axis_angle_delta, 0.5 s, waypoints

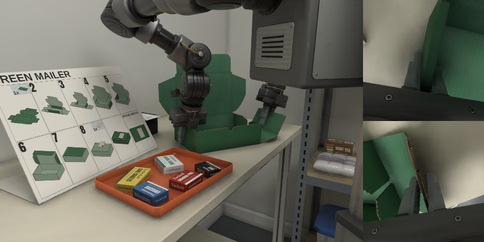R 544 -100 45, -6 30 -95, 18 -93 -31, 12. L 483 231 24, 40 8 -91, 19 -98 -1, 9. Base. Camera -412 444 308, 95 -22 -23, -23 -97 -1

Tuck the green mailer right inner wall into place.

right position: 0.1 0.0 0.0; rotation: 0.09 0.72 -0.69 0.1; gripper: 0.6
left position: 0.1 -0.2 -0.1; rotation: 0.02 -0.99 0.16 1.1; gripper: 0.1
base: 0.0 0.0 0.0
